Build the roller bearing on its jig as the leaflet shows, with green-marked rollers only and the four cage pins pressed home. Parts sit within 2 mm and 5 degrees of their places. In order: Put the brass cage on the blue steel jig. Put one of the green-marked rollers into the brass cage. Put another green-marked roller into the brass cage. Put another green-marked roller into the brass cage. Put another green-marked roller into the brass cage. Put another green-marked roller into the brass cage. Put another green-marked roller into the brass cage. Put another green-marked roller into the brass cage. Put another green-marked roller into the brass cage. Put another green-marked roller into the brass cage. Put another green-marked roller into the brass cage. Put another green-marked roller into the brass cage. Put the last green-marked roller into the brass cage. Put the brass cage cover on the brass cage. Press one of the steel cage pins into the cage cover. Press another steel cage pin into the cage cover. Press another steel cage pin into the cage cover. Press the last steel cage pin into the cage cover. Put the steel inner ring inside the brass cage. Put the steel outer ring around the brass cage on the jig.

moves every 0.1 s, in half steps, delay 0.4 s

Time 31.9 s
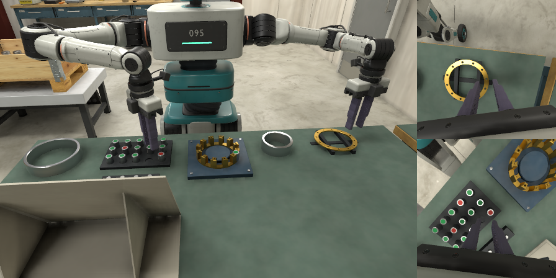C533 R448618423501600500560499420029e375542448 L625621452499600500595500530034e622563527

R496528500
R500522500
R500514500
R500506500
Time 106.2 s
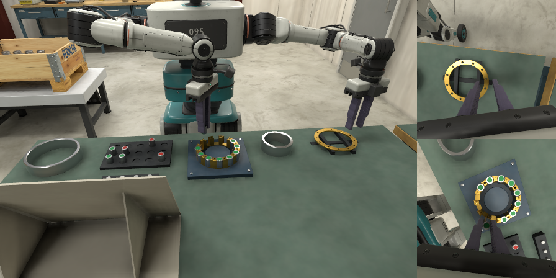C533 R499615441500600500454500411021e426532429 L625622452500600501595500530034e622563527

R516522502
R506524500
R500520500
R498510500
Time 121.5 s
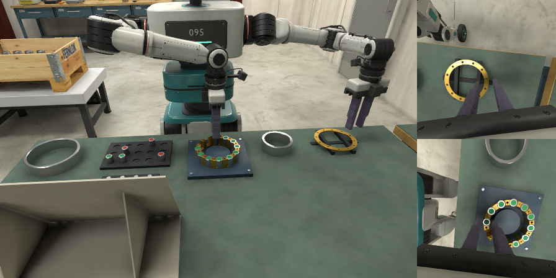C533 R502620443501600500506500400029e430534429 L625622452499600500595500530034e622564527

R416504479500484502500
R416504477500484500500
R416502475500484500500
R416502477500484502500
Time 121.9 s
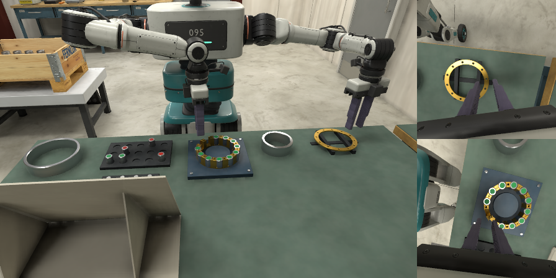C533 R485617439501600500517500402029e412532431 L625622452499600500595500530034e622564527

R416502477500484502500
R416504477500484502500
R414504477500484502500e431504547
R416502477500484502500
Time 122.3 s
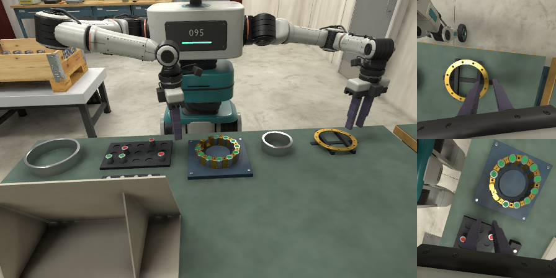C533 R467617434501600500530500404029e393534437 L625622452499600500595500530034e622564527

R416502475500484502500
R418504475500484502500
R420504477500484502500
R434506481500486502500
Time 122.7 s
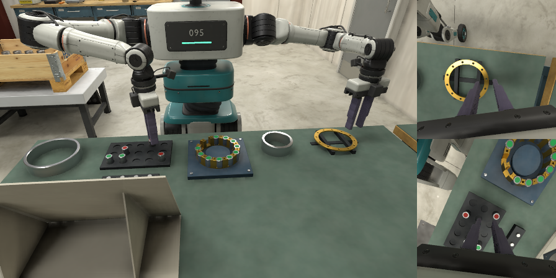C533 R448618429501600500541500409029e376536448 L625622452499600500595500530034e622564527

R452512485500490500500
R470520490500494500500
R486528494
R496530498
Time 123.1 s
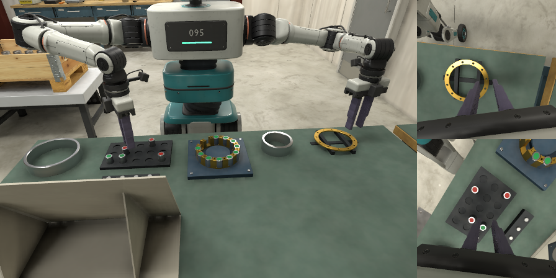C533 R431619424501600500552500415029e366539459 L625622452499600500595500530034e622564527

R500524500
R500514500e504498496
R500506500
hold
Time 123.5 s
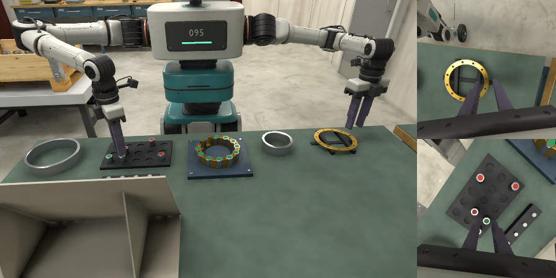C533 R427624423501600500554500416029e364542461 L625622452500600500595500530034e622564527

hold
R502502500
R502506500
R500510500
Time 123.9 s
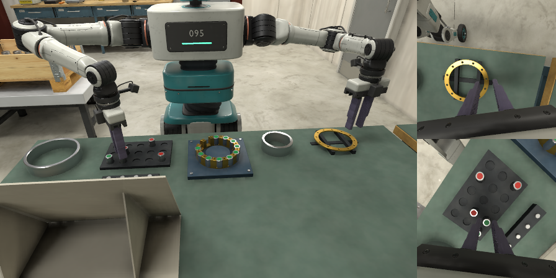C533 R427626423501600500554500416029e364542461 L625622452500600500595500530034e622564526

R500514500
R500516500
R500514500
R500510500
R500506500
